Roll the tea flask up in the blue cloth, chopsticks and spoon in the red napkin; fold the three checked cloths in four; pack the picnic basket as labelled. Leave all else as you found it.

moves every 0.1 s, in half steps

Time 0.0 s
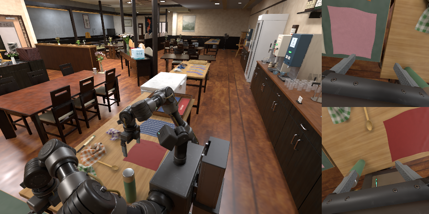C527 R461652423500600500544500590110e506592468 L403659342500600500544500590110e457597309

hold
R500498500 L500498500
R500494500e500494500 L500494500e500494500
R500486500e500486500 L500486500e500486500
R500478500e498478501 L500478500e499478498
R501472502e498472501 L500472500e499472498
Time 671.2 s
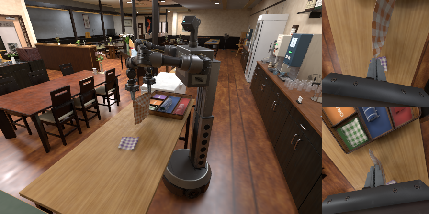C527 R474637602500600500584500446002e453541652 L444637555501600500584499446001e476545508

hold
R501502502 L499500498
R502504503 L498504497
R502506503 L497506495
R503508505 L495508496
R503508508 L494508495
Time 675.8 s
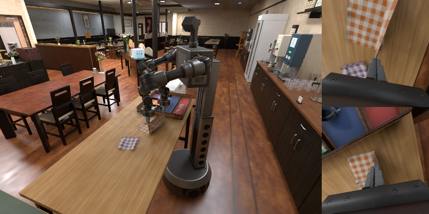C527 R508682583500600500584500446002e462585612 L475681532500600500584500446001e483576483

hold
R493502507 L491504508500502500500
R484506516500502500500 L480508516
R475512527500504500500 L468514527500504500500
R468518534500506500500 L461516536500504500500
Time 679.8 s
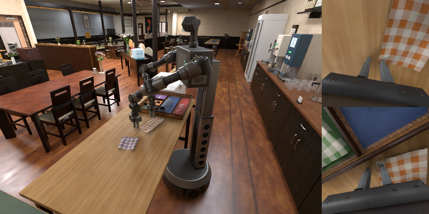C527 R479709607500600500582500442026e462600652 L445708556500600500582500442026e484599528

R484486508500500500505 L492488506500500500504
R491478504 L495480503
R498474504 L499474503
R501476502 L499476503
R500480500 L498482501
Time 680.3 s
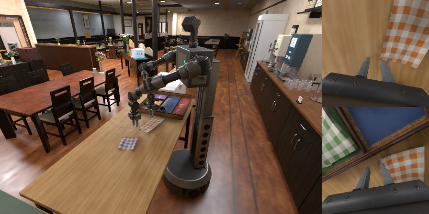C527 R478703608500600500582500442031e460596654 L444703557500600500582500442030e483595527

hold
hold
hold
R502496499500506500500 L510494500500494500500
R502492499502512499500 L519488504500488500500
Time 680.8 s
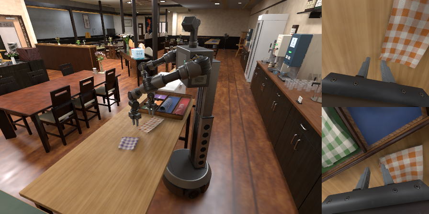C527 R478702608500600500580500440031e460595654 L445701557500600500583500444030e482594526

R502486499502520499500 L531482506502480499500
R502484499501526497500 L539478507504474499500
R502482499501528497500 L542474508504470499500
R502482499503528498500 L544472508503470498500
R502482499503528498500 L544474511505470497500
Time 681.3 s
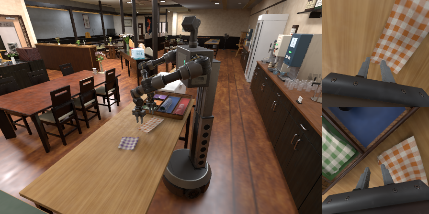C527 R478698607502600501564500423031e459594655 L455695559501600503594501466030e481592514

R502482499503528498500 L544474511505470497500
R502482499502528499500 L544474511503470498500
R503482498501528497500e496488501 L545474513503470498500
R504484499501530497500 L547478516504470499500
R505488497502530499500 L547484519504468499500
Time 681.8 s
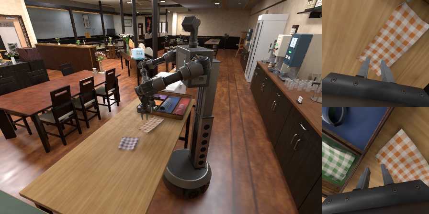C527 R479694607504600501545499411031e458592655 L465689562500600507599501490030e482593506

R505492497502532499500 L547492523504468499500
R505494497500532500500 L547496526504466499500
R506496498500534500500 L548498525506466501500
R506498498500534500500 L548498525506466501500
R505496497500534500500 L548500525506466501500e508520504
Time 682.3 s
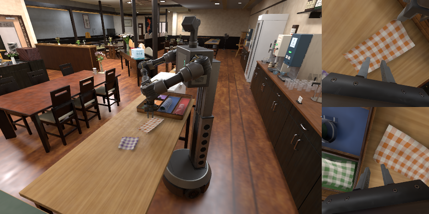C527 R480692606505600500513500401031e459593657 L478688569496599511597501523030e485599504

R505496497500532500500 L548500528506468501500
R505496497500534500500 L548500528506468501500
R503496498500534500500 L550500527504466499500
R505496497500534500500 L550498527503466501500e505514525
R505496497500534500500 L551498528504466502500e498502533
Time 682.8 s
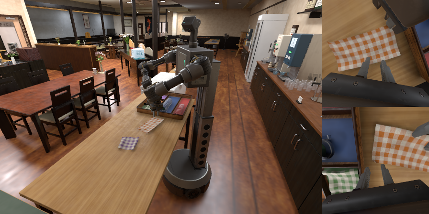C527 R481691605505600499483500401031e460595658 L491688577491599513586501551030e487604508

R507498496500532500500 L545500527504468502500e500504536
R507500496501530502500 L542504527503468501504e501508538
R507502496501530502500 L541508528503470501500e506512544
R508504494501530502500 L539514529503470501500e504508553
R509506496502530503500 L537514530501470502497e503504558
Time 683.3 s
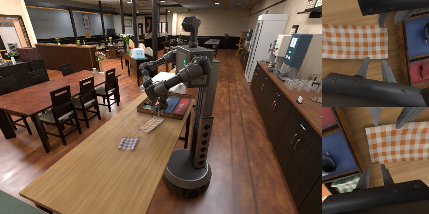C527 R483691604503600498457500410031e461597658 L501690584486598513569500573034e487606519

R509506496502528503500 L536512531501472502500e509508556
R505506497501522502500 L532510526500478500500
R502504496501516502500 L524508518500484500500
R502502496501510502500 L513504508500490500500
L504502502
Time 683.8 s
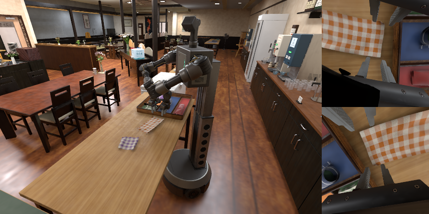C527 R484693604501600499443500418031e462599656 L507692589484598511557500582031e490608529

hold
hold
hold
R501520504497494502500 L497520509498498501500
R499540506496490505500 L494542516495494503500
R498552508496488505500 L495554521495492503500
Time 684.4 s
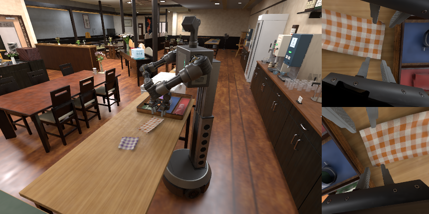C527 R484695604500600498445499416031e463602657 L507695590484598510556501583031e492611531

R497548507496488505500 L495548521495494503500
R498536504 L496536512497496502500e524530510
R500522500 L499522506e519528497
R501516497 L499514498
R501514497 L501512497
